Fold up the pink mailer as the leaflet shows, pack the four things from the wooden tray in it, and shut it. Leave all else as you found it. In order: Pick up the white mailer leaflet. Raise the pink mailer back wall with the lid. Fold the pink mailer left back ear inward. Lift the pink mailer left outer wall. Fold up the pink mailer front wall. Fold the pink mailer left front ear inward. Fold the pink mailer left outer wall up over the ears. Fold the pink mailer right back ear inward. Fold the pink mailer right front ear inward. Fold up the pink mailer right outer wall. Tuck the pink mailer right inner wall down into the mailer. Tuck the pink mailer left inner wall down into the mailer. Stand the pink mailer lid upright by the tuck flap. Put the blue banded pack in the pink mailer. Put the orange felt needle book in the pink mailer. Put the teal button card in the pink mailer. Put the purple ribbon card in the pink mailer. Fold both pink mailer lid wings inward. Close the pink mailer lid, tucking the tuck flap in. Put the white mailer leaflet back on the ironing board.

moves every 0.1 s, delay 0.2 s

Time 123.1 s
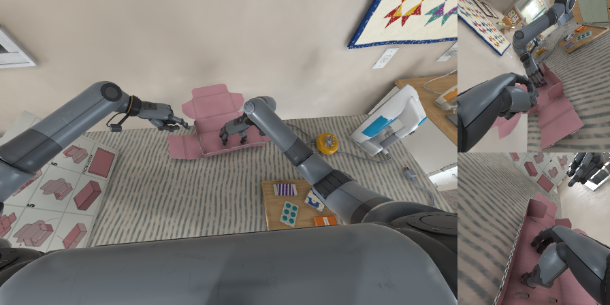C559 R511660358500600500400500498059t517510623i527589625m506582624r484584621e576611286 L449623347515599505405516472000t536423594i529390620m506460565r487463559e384574259 E495559

Rt500505500m500500501
Rt500504500i500495500m500501500
Rt500503501i500496501
Rt500502501m500502501
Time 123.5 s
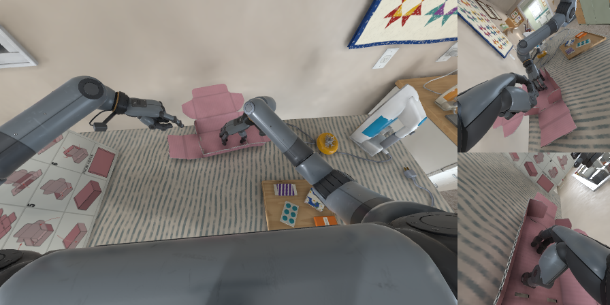C559 R511660358500600500400500498058t517510623i527588624m506581624r484584621e576611285 L448619345516599505406516471000t536423594i529390620m506460565r487463559e383572258 E495559

Ri500497501 L501501504
Rt500501500i500497500 L502501504
Rt500503500i500496500m500501500
Rt500504500
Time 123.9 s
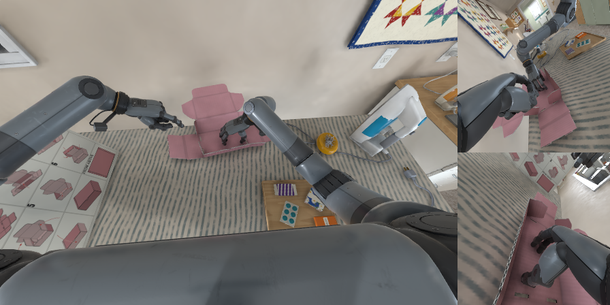C559 R511660359500600500400500498058t517511624i527588625m506582624r484584621e576611286 L448619345516599505406517471000t536423594i529390620m506460564r487463559e383572258 E495559

hold
Rt500503500
Rt500501500i500497500 L489510504
L469523505500501500500
L454532505500502501500
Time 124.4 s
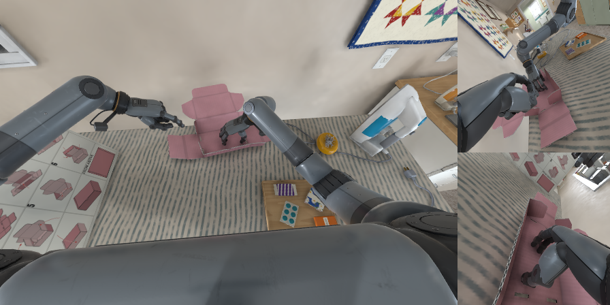C559 R511660358501600500400501498058t517511623i527588624m506583624r484584621e576611286 L446620345516599505406517471000t536423594i529390620m506460564r487463559e383573257 E495559

L449536505499502502500
L454537505
Rt500500501 L461540504499501501500e505511502
Ri500498501m500502501 L473547504500501500500e508515505
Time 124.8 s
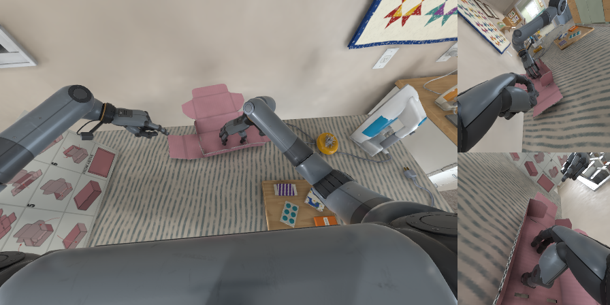C559 R511660358501600500400501498058t517510623i527588624m506582624r484584621e576611286 L426634345515599504405515473000t536423594i529390620m506460564r487463559e384577255 E495559

L488555504e512522508
Rt500501500i500497501 L501553504500500499500e514524508
Rt500504499i500496500m500501500 L510540506e513519508
Rt500506499i500495500m500500501 L516526508500500500500
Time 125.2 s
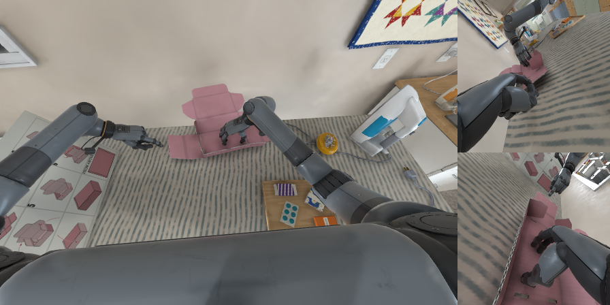C559 R511660358501600500400501498058t517510624i527588625m506582624r484584621e576611286 L420656345517598504405517474000t536423594i529390620m506460564r487463559e389585258 E495559

L521514509
Rt500504501i500496501m500500501 L521508508
Rt500503501 L520505508
Rt500502500i500497500m500501500 L518504508
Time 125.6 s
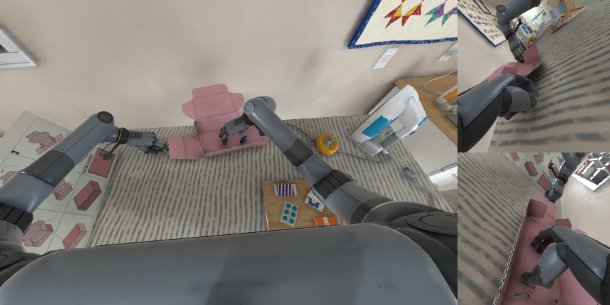C559 R511660358500600500400500498058t517510623i527588624m506582624r484584621e576611286 L427663347517598504405518474000t536423594i529390620m506460564r487463559e393590261 E495559

Rm500501500 L517502508500500501500
Rt500503500i500496500 L515502507499500502500
Rt500502501i500497501 L513502506499500502500
L511501506500500502500
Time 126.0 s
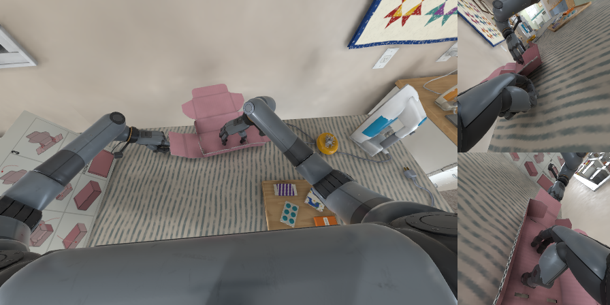C559 R511660358500600500400500498058t517510623i527588624m506582624r484584621e576611286 L435664350515599504405516474000t536423594i529390620m506460564r487463559e394591263 E495559

Rt500501500 L509501506
Rt500502500 L507499505
Rt500504500i500495500 L505495504499500500500
L503492504
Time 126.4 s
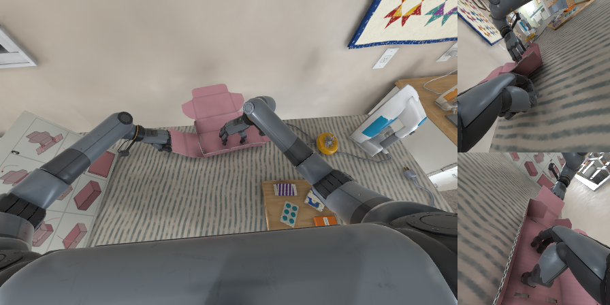C559 R511660358500600500400500498058t517511623i527588625m506583624r484584621e576611286 L439663351514599504404514474000t536423594i529390620m506460564r487463559e395592264 E495559

L502491504
Rt500503500i500496500 L502491504
Rt500502500 L503491504
Ri500497500 L506491504e497494501
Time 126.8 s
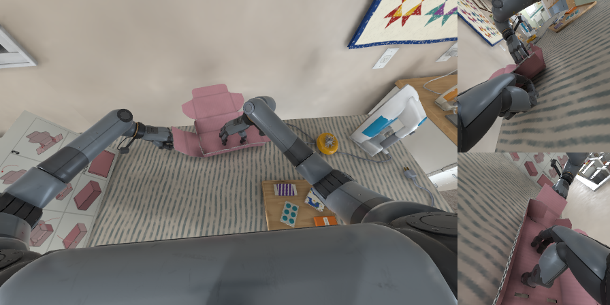C559 R511660359501600500400501498058t517510623i527588624m506583624r484584621e576611286 L440659351513599504404514474000t536423594i529390620m506460564r487463559e394590264 E495559

L507492505e497494502
Rt500501501 L510494506
Rt500501500 L515496507i500501501
L518498508
